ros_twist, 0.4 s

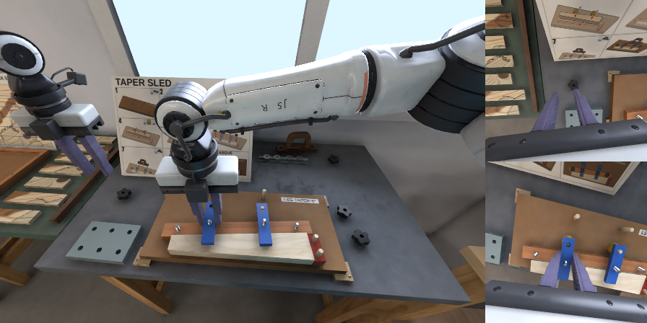R 367 83 71, 0 0 -100, 5 -100 0, 25. L 469 379 113, 0 0 -100, 5 -100 0, 35. Base. Camera 153 3 441, 74 3 -67, 3 -100 0

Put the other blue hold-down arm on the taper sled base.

right_twist: {linear: {x: 0.000, y: 0.000, z: -0.021}, angular: {x: 0.00, y: 0.00, z: 0.00}}
right_gripper: {position: 0.000}
left_twist: {linear: {x: 0.000, y: 0.000, z: 0.000}, angular: {x: 0.00, y: 0.00, z: 0.00}}
left_gripper: {position: 0.035}
cmd_vel: {linear: {x: 0.000, y: 0.000}, angular: {z: 0.000}}
